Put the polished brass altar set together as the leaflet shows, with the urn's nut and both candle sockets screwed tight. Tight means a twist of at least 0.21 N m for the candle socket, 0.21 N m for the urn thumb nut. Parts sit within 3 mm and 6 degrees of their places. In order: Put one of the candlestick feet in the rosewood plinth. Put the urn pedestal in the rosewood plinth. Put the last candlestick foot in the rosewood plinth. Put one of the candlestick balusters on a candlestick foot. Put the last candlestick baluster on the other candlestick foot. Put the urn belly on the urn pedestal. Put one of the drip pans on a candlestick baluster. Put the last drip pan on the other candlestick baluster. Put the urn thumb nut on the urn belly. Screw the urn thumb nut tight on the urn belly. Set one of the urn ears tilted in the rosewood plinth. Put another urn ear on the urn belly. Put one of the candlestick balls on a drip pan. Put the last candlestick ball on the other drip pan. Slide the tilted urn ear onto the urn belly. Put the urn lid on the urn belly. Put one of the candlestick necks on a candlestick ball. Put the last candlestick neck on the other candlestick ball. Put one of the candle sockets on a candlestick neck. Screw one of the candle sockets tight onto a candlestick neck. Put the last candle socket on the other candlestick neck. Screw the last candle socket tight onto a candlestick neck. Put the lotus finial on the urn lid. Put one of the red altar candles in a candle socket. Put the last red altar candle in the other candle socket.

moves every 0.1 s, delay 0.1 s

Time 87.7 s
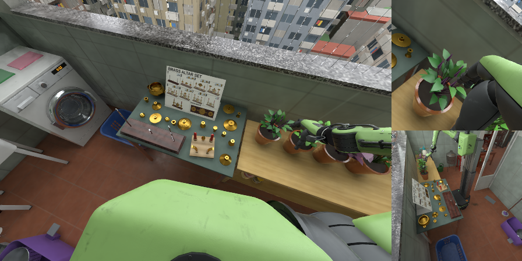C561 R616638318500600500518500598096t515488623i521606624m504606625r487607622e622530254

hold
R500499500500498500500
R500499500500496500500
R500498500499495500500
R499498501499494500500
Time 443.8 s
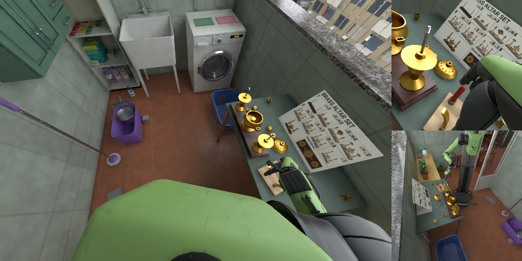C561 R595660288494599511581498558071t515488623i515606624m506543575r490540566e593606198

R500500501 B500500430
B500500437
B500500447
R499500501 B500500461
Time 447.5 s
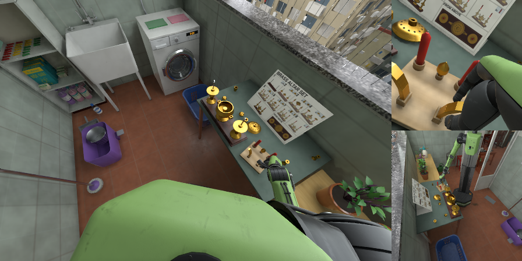C561 R599691299490599511576501565010t515529625i515565626m506543574r490540566e575623207

Rt500504500i500494500
Rt500505500i500494500
Rt500505500i500498500
Rt502515495i503484494m500500499r500500499
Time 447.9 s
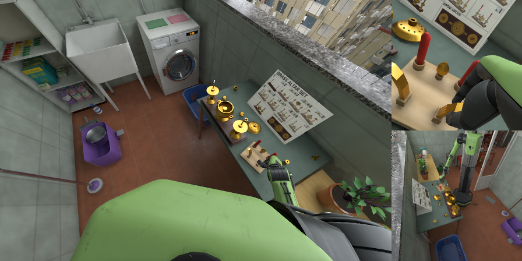C561 R599691299490599511576501565004t515533625i515561626m506543574r490540566e575623207

Rt503530486i506469484m500500497r500500497
Rt506541476i509458474
Ri509460475m500500497r500500497
Rt506541477m500500497r500500497
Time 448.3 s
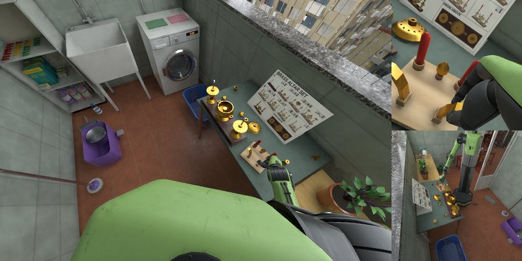C561 R599691299490599511576501565001t515535624i516559625m506544572r490540563e575623206

Rm500500497
Ri509459474m500500497r500500497
hold
Rm500500497r500501497
R499495500
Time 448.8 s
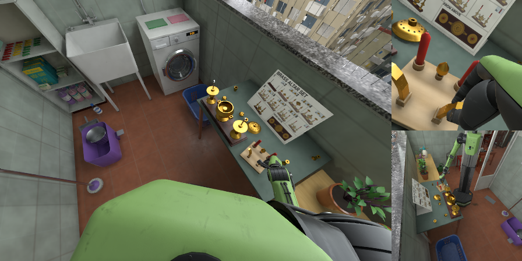C561 R599691299490599511576501565001t515536624i516560625m506544568r490540560e575623207

R499490500
R499485500500500499500m500500497r500501498
R499482499500500499500
R499481500500500499500
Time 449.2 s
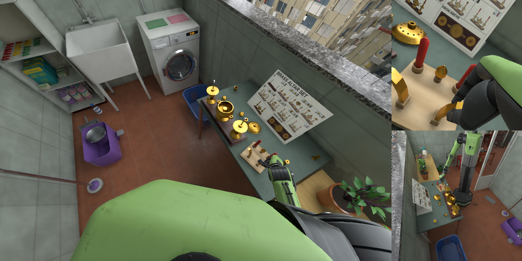C561 R599688299490599511576501564001t515536624i516560625m506544566r490541557e576622206

R500483500500500499500m500501498r500501499
R499490500
R499496500
R500499500500500500500
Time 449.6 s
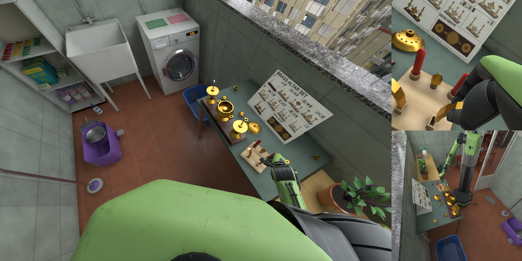C561 R599681299492599511577499564001t515536624i516560625m506545563r490543556e579620204

hold
R500500500
hold
hold
R500501500
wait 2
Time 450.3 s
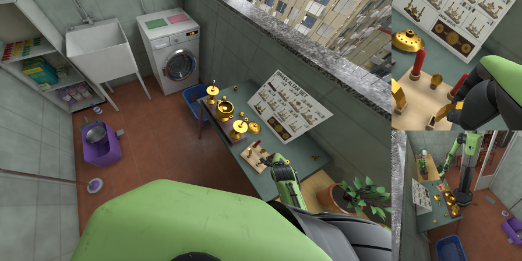C561 R599681299492599511577499564001t515536624i516560625m506545562r490543555e579620204

hold
R499491500500502500500
R498482501500503500500
R495474503500503500500
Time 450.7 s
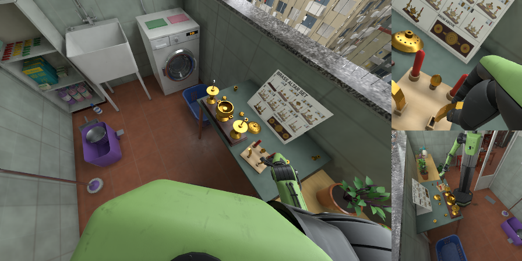C561 R599679299492599511578499563001t515536624i516560625m506545562r490543555e579620204

R491471507500503500500
R486474515499500500500
R481480523499496500500
R480486525499494500500
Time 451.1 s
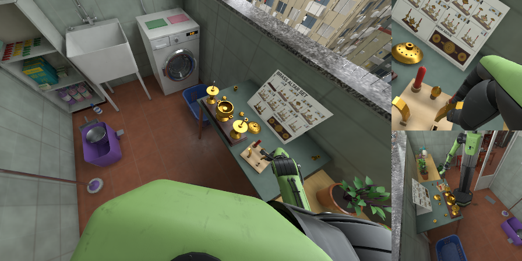C561 R595668303493599511579499562001t515536624i516560625m506545562r490543555e580620206

R483490522499494500500
R489495513499496500500
R496498505500498500500
hold
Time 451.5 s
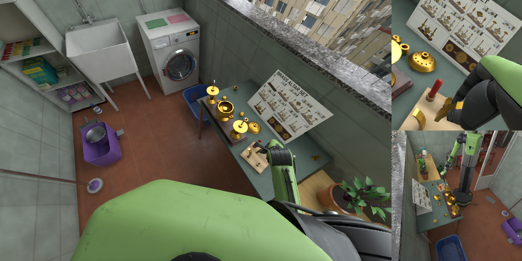C561 R589665310492599509574500567001t515536624i516560625m506545562r490543555e574626215

hold
R499500500
B500500505
B500500514
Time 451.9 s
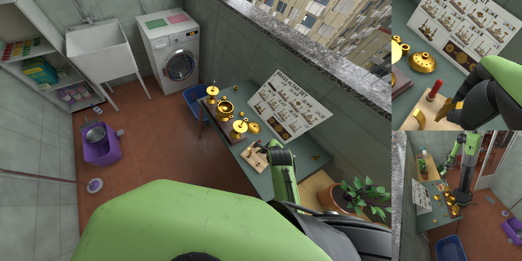C561 R589665310492599509574500567001t515536624i516560625m506545562r490543555e573626215

B500500525
R499500501 B500500536
B500500546
B500500554
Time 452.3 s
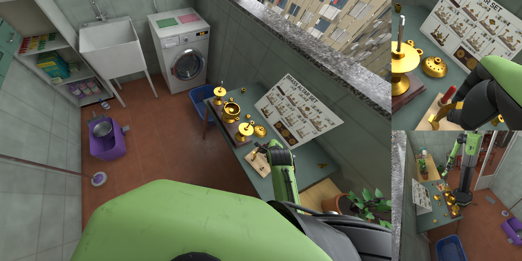C561 R589665310492599509574500567001t515536624i516560625m506545562r490543555e573626214

B500500562
B500500568
R499500501 B500500574
B500500579
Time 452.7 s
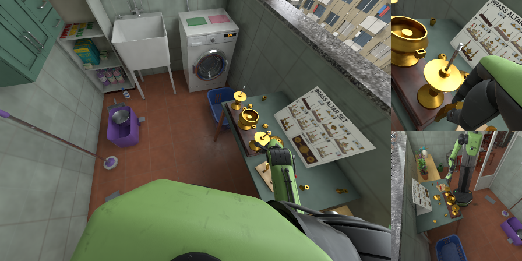C561 R589665310492599509574500567001t515536624i516560625m506545562r490543555e573626213

B500500582
B500500583
B500500583
B500500582
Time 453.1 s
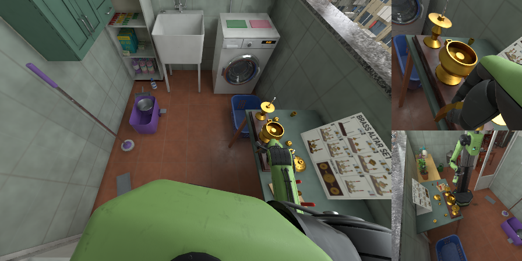C561 R589665311492599509574500567001t515536624i516560625m506545562r490543555e573626213

B500500580
B500500576
B500500570
B500500563
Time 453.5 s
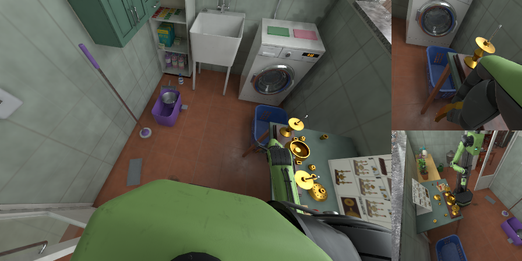C561 R589665311492599509574500567001t515536624i516560625m506545562r490543555e573626213

B500500556
R500499499 B500500548
B500500538
B500500528
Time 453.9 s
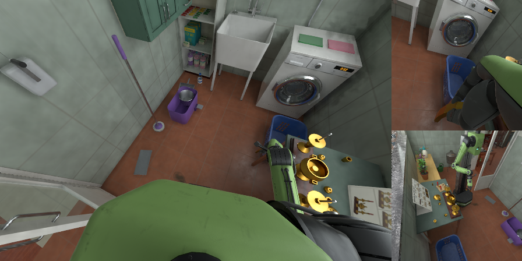C561 R589665310492599509574500567001t515536624i516560625m506545562r490543555e573626214

R500500499 B500500518
hold
R500500499 B506500501
B516500499
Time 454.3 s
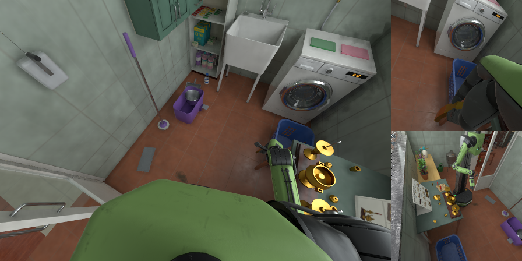C561 R589665310492599509574500567001t515536624i516560625m506545562r490543555e573626215

B528500500
B538500500
B547500500
B556500500
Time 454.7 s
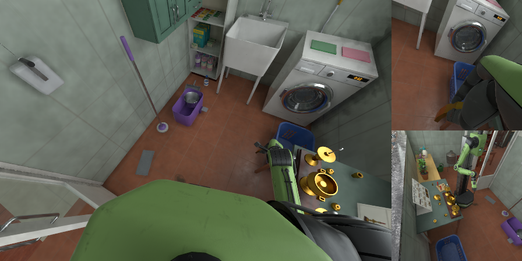C561 R589665310492599509574500567001t515536624i516560625m506545562r490543555e573626213

B562500500
B566500500
B568500500
B569500500
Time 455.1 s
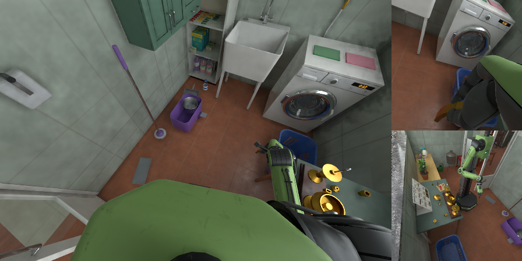C561 R589665310492599509574500567001t515536624i516560625m506545562r490543555e573626211

B567500500
B563500500
B557500500
B550500500
